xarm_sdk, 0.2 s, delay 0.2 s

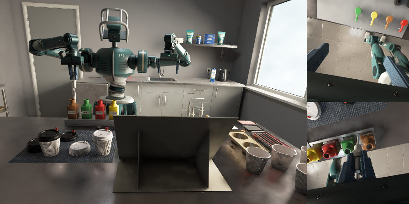R 410 -181 302, 0 0 -100, 0 -100 0, 14. L 279 380 342, 0 0 -100, 0 -100 0, 110. Base. Camera 1460 208 467, -96 7 -27, 6 100 5
right.set_servo_cartesian([409.8, -180.6, 301.7, -179.9, -0.1, 0.0])
right.set_gripper_position(106)
left.set_servo_cartesian([278.8, 380.1, 342.5, -180.0, -0.1, 0.1])
left.set_gripper_position(850)
base.move(0.0, 0.0, 0.0)

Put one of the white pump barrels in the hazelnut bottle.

right.set_servo_cartesian([409.5, -180.0, 302.0, -179.9, -0.1, 0.0])
right.set_gripper_position(0)
left.set_servo_cartesian([278.9, 380.6, 342.5, -180.0, 0.0, 0.1])
base.move(0.0, -19.8, 0.0)
